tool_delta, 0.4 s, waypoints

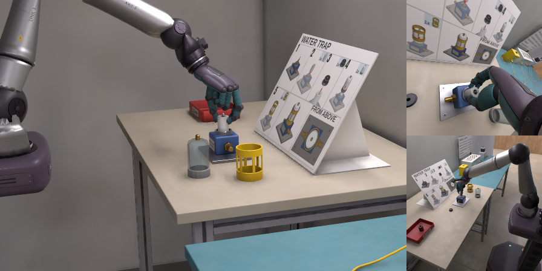R 37 400 1632, 0 100 0, 93 0 -38, 18, tips 15 28 124, 24 59 125, 6 64 125, -11 43 56, -22 41 51. Base. Camera 494, -1 26 96, 100 3 0

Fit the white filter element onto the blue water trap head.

R500500503500500500485t502518494i498492497m500490496r500500500l500500500 B500500500
